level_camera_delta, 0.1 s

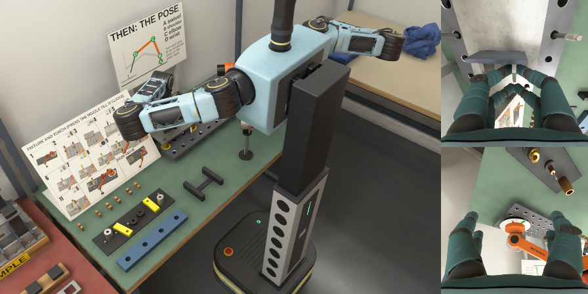R 310 946 1479, -50 87 6, -12 0 -99, 112, tips 19 -66 131, 19 66 131, -19 66 131, -19 -66 131. L -224 1027 1156, -4 100 1, 73 4 -68, 0, tips 19 8 130, 19 -8 131, -19 -5 130, -19 5 130. Base. Camera 1987, 0 70 71, 100 1 0

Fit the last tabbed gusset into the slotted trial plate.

R500500500500500500500t500500500i500500500m500500500r500500500 L500498499500500500503t500503500i500497500m500497500r500503500 B500500500
